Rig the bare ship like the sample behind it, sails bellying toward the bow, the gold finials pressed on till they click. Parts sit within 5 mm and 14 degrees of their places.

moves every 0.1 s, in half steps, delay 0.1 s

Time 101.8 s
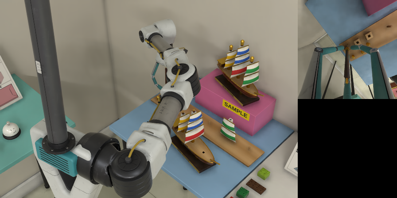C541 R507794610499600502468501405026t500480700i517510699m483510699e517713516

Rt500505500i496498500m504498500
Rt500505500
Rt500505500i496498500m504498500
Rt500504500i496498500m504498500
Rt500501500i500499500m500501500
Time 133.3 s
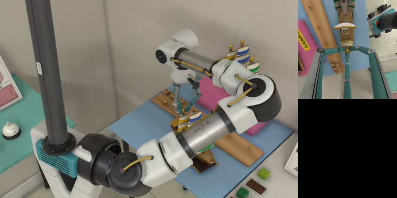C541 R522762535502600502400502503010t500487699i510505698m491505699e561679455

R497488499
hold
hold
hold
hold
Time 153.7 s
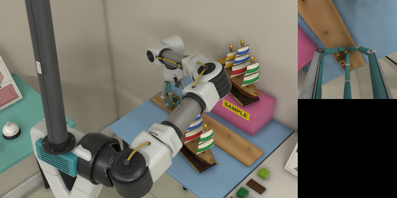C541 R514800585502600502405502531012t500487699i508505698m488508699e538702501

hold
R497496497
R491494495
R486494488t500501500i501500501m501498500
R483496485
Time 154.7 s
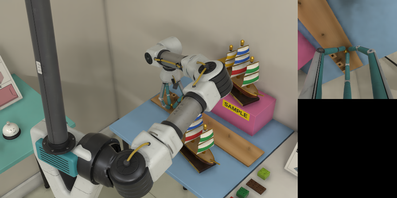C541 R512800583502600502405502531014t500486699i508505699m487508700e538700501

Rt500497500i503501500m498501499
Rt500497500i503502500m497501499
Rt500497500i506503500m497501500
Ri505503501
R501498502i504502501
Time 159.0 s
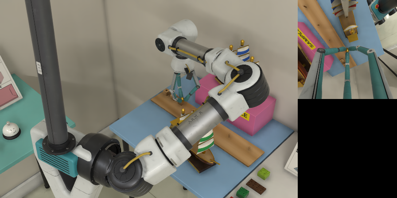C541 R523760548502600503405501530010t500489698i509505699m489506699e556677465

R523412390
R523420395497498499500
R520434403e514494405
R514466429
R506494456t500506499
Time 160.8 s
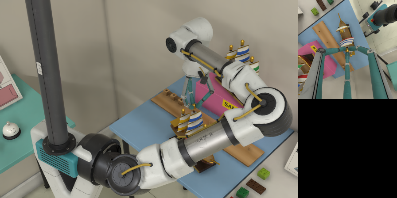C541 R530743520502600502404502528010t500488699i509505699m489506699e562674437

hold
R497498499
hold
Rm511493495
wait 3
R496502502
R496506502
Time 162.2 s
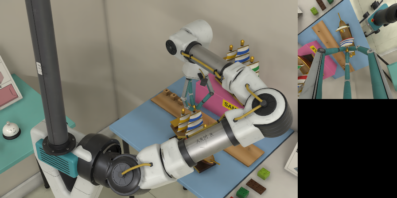C541 R530745520502600502404502528010t500488699i509505699m490506699e563675437

hold
hold
R498502501
R498504501
R498506501
R496506500
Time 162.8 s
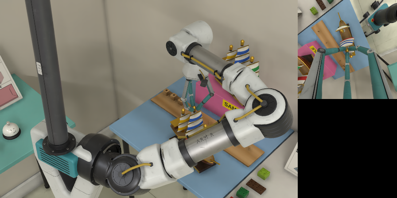C541 R530746521502600502404502528010t500488699i509505699m490506699e563675437

hold
hold
R497496499
R498488501
R498488501
hold
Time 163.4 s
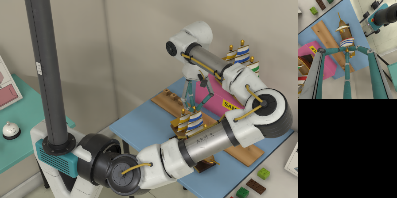C541 R530746521502600502404502528010t500488699i509505699m490506699e563675437

hold
hold
R496496500
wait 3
R497502499
R496506500t500505498i492497497m507495497
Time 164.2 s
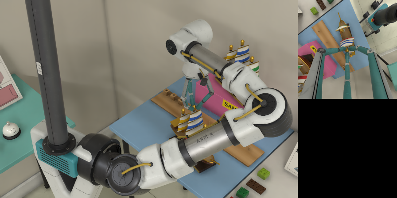C541 R530745521502600502404502528010t500488699i509505699m490506699e563675438

R496506500t500502499i497499499m502498499
Rt500499500i501500500m499500500
Rt500499500i502500500m499501500
R497498499t500498500i502501500m499501500
Rt500497500i502501500m498501500
Rt500495500i505503500m496502500
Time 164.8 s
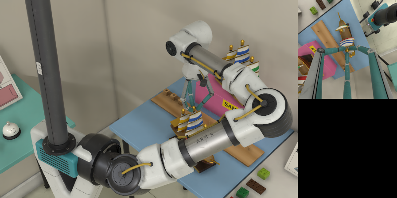C541 R530746521502600502404502528014t500486699i511506699m487507699e563676438

Rm497502500
Ri503503500
Rm499501500
hold
hold
R496480500
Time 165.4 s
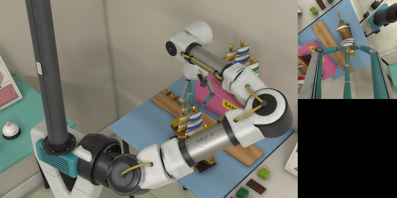C541 R530746521502600502404502528025t500481699i516510700m484509699e563676438

R495458498t500497500i503501500m497502500e492484492
R491428495t500491500i508504500m493505500e486472488
R486410488t500486500i512507500m488507500e483468485
R481412486t500484500i515508500m486508500e484470487
R481430486t500485500i514508500m487508500
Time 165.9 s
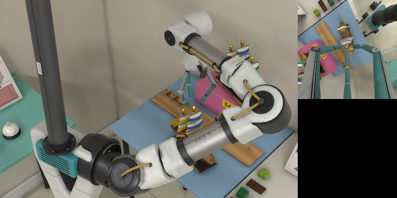C541 R529735520502600502404502528047t500470699i526515700m474515699e561671437

R485458491i509505500
hold
hold
Rm499500500
hold
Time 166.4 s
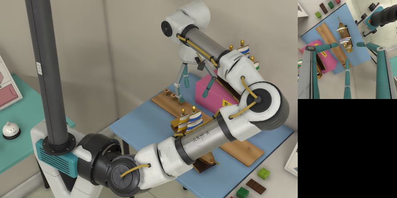C541 R527728518502600502404502528072t500458699i537521700m464521699e559668436

hold
hold
hold
hold
hold
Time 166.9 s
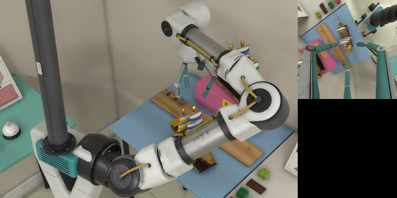C541 R527728518502600502404502528072t500458699i537521700m464521699e559668436

hold
hold
hold
hold
hold
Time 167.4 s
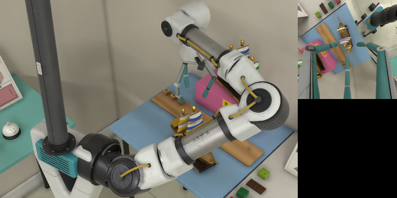C541 R527728518502600502404502528072t500458699i537521700m464521699e559668436

done
